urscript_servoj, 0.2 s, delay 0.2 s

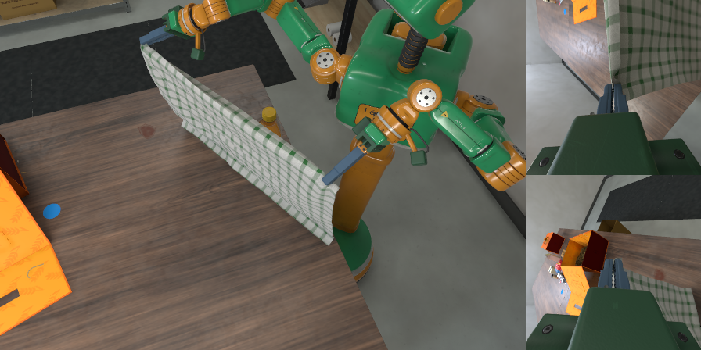R joints 63 128 -47 103 -119 71 -67, 205 -632 395, 25 -83 -49, -68 21 -70, 3. L joints 111 18 -64 106 80 -87 -22, 390 -56 398, 59 -44 -68, -67 21 -71, 2. Torso joints 920. Camera 797 -2 1043, -47 -23 -85, -44 90 0
servoj([1.0954, 2.2369, -0.8273, 1.7921, -2.0851, 1.2372, -1.1718]) # right
rq_move(246) # right
servoj([1.9415, 0.3088, -1.1189, 1.8508, 1.3977, -1.5271, -0.3764]) # left
rq_move(247) # left
set_torso([0.920])

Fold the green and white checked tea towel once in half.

servoj([1.0003, 1.9810, -0.8577, 1.5372, -2.1103, 1.0934, -1.1977]) # right
rq_move(239) # right
servoj([1.7598, 0.2560, -1.2905, 1.7323, 1.1036, -1.3141, -0.4508]) # left
rq_move(248) # left
set_torso([0.921])
